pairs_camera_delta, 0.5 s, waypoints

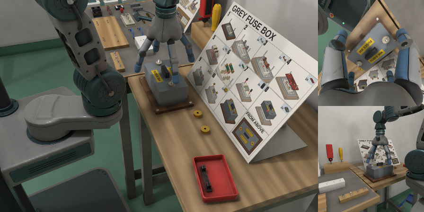R 20 -139 944, 0 76 65, 95 -21 24, 160, tips 0 -91 159, 95 0 157, 0 90 159, -95 0 157. Base. Camera 633, 0 -76 -65

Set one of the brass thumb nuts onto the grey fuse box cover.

position x=+5 y=-4 z=-9 grip=-18 thumb thumb_x=+0 thumb_y=+11 thumb_z=-2 index index_x=-14 index_y=+0 index_z=+0 middle middle_x=+0 middle_y=-10 middle_z=-2 ring ring_x=+13 ring_y=+0 ring_z=+1 | base forward=+0 left=+0 turn_left=+0.0
